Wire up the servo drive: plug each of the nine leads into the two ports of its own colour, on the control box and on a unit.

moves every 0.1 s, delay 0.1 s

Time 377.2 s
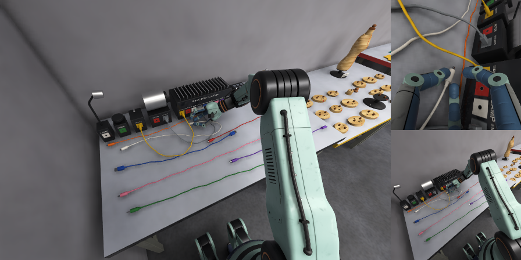C548 R499642393416554497470458586024t500481647i519511647m481507647e547554327

R497500500501502499500
R497500501501503499500
R496501501501505499500
R496502501501506500500
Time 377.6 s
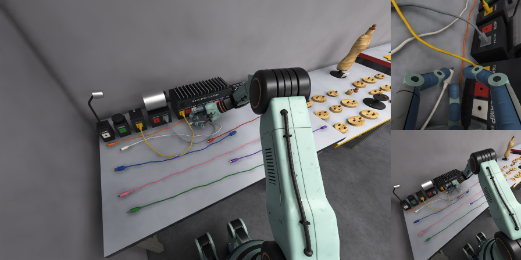C548 R497642394416555501474458587024t500481647i519510647m482507647e547553326

R497503501500506499500
R498504500500505499500
R499505499
R500506500
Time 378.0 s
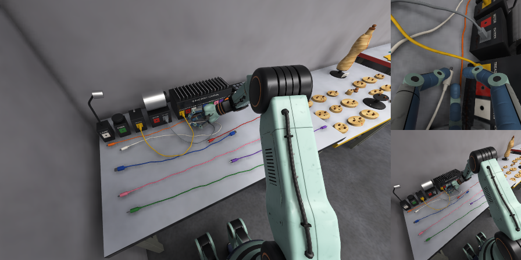C548 R496644394417555508481458589024t500481647i519510647m483509647e546551325

R499505501
R499504501
R500502500
Rt500499500
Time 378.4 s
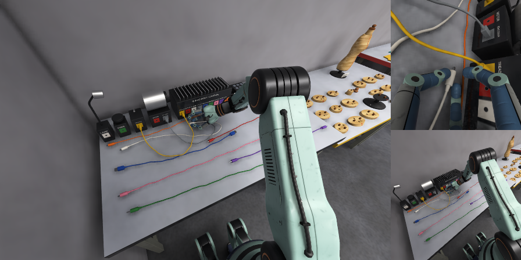C548 R496645394417555508481458589023t500482647i519510647m484510647e546552325

R501501500t500497500
Rt500496501m499499500
Rt500495501
Rt500494502m499498500
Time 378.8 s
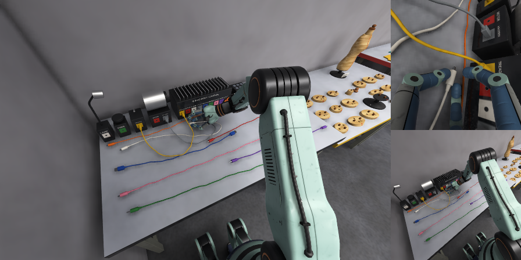C548 R496645394417555508481458588023t500482646i519510647m484510647e546552325

Rt500502503m505495500
Rt500506503
Rt500505502m506496500
Rm507497499
Rm508496498
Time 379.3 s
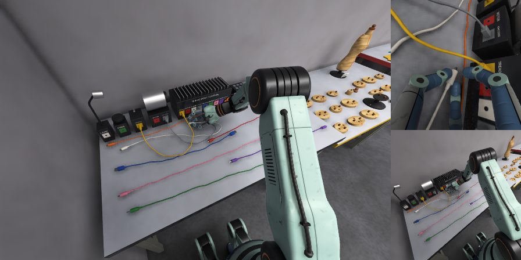C548 R496645394417555508480458588019t500485649i519510647m486507648e546552325

Rm509496496
Rm506496496
Rm501496497
Rm496496498
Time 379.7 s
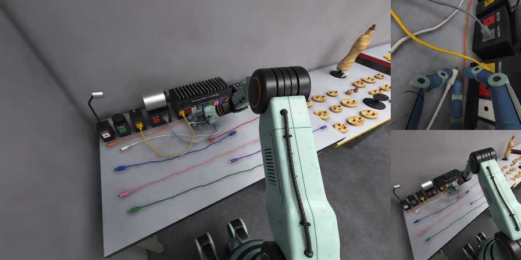C548 R496645394417555508480458589016t500485649i519510647m492508647e546552325

Rm493495499
Rm491495500
Rm490495501
Rm491495502
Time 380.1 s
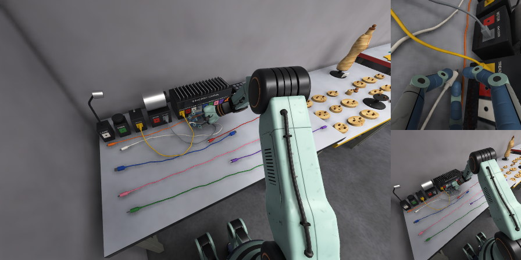C548 R496645394417555508480458588017t500486649i519510647m488507645e546552325

Rm496496503
Rm502495501
R500503500m506496501
Rm508498499
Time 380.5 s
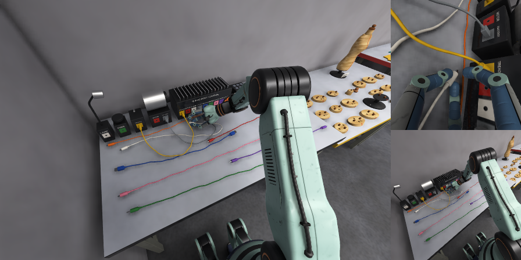C548 R496645394417555508481457588019t500486649i519510647m485506648e546552325

R499503499m509498498
R499504499m509498496
Rm504498497
Rm499497498
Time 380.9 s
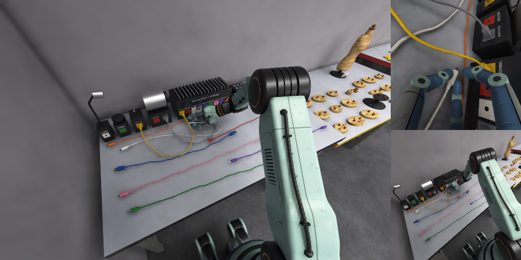C548 R496646394417555508481458588016t500487648i519510647m490509648e546552326

Rm494496499
Rm491493499
Rm493491498
Rm496490497
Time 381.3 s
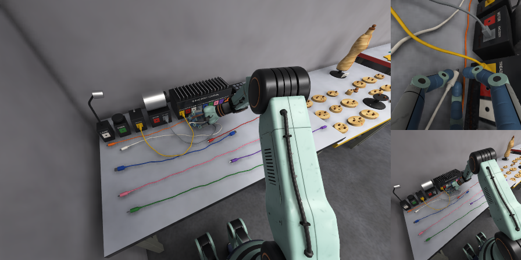C548 R496646394417555508480458588018t500487648i519510647m486509647e546552326

Rm498489497
Rm501488498
Rm502489500
R500502499m503491500
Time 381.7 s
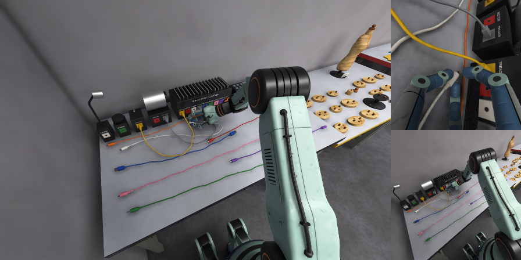C548 R496646394417555508480457588018t500487648i519510647m486506645e546552326

R501500497499501500500m504492500
R502498494499504500500m506494499
R504495491499506500500m507496498
R505493489500509500500m508498496
